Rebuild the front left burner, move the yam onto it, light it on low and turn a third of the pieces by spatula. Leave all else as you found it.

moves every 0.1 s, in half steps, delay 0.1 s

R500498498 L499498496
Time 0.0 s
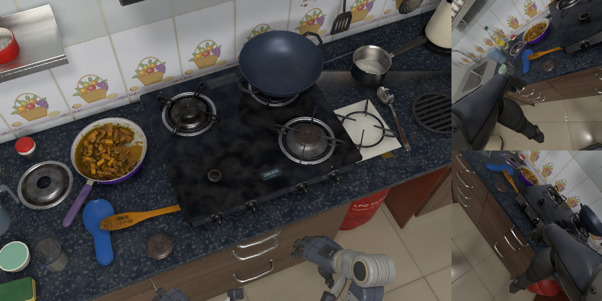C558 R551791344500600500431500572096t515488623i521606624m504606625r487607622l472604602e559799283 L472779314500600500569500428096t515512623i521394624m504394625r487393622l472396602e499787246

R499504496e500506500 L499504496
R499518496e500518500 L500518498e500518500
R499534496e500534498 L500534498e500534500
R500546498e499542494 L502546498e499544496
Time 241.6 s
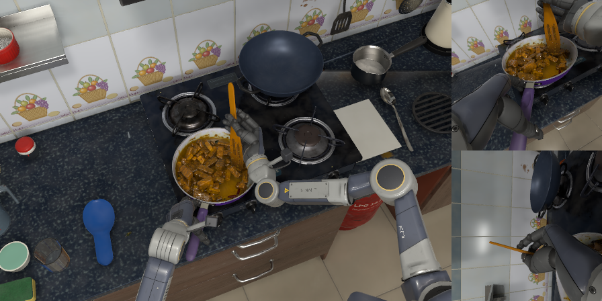C558 R500757439425462555539542582000t515546621i532560627m504555625r488551621l476553607e593735374 L479791376536593510527500404094t515508624i523399625m506399626r491460566l479461560e440775278

R516444502502510500500e499464494
R524456501504520498500
R526474501504522498500
R522490501504520499500
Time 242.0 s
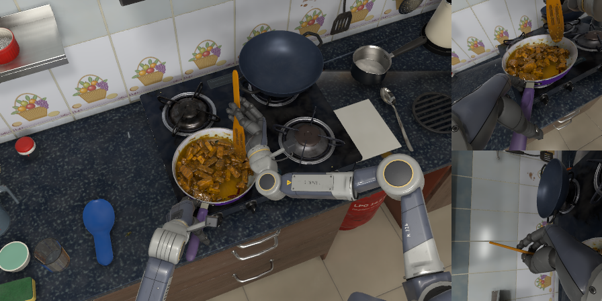C558 R503746439429462560545541579000t515546621i532560627m504555625r488551621l476553607e593727373 L479791376536593510527500404094t515508624i524399625m506399626r491460566l479461560e440775278

R514496502504512501500
hold
R504498498500502500500
hold
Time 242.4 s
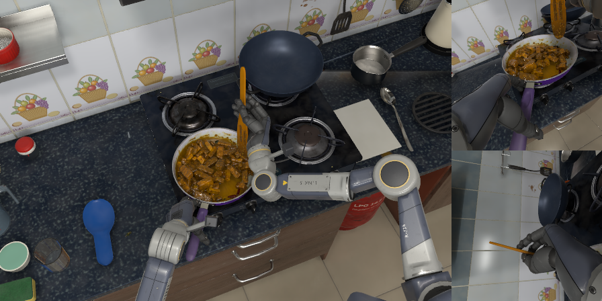C558 R506745440435461565553539576000t515546621i532560627m504555625r488551621l476553607e592728373 L479791376536593510527500404094t515508624i524399625m506399626r491460566l479461560e440775278

R502498498 Lt500499501
hold
hold
Li500501500
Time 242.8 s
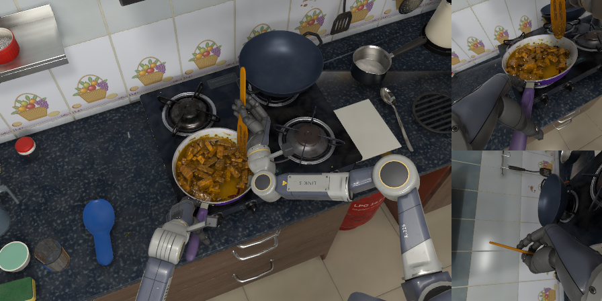C558 R506745440436461566553539575000t515546621i532560627m504555625r488551621l476553607e591728373 L479791376536593510527500404094t515508624i524399625m506399626r491460566l479461560e440775278

hold
Lt499499501
Lt498499500i501500500
Lt498500500
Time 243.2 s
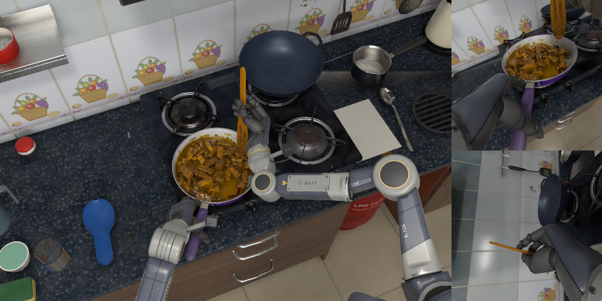C558 R506745440436461566553539575000t515546621i532560627m504555625r488551621l476553607e591728373 L479791376536593510527500404092t516507625i523399625m506399626r491460566l479461560e440775278

hold
hold
hold
Lt499500499
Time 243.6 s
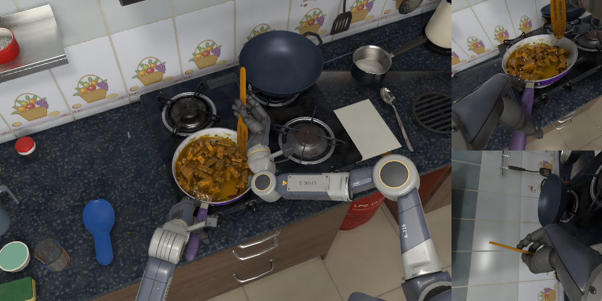C558 R506745440436461566553539575000t515546621i532560627m504555625r488551621l476553607e591728373 L479791376536593510527500404092t515506625i524399625m506399626r491460566l479461560e440775278

hold
R499498496502494502500 L501494496500496500500t499501499
R493496493504488501500 L499486492500490500500
R488494487506484503500 L499462490t500501500
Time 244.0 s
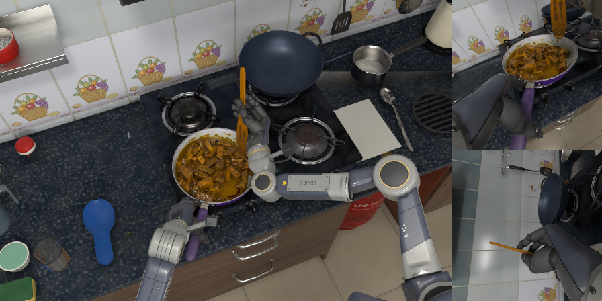C558 R506745440435460564552539576000t515546621i532560627m504555625r488551621l476553607e592728373 L479791376536593511529500404092t515506624i524399625m506399626r491460566l479461560e439775278

R486492484508478503500 L503436492
R484492482508476503500 L500420500501500494500i499500500
R484488484508476503500 L493414511502502486500e491460523
R482490482509474505500 L486418518505504475500e494470519
